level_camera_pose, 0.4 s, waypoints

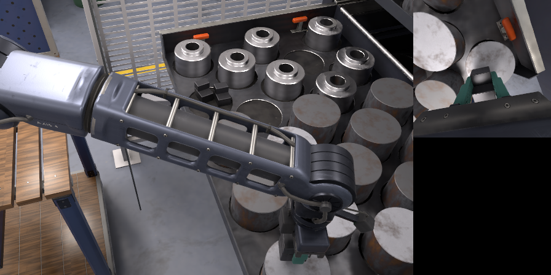R 172 679 322, 0 100 0, -3 0 -100, 40. Camera 801, 0 75 66, 100 0 0
R543670330500600500497500400040

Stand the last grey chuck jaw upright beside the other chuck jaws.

R529664372500600500454500411000
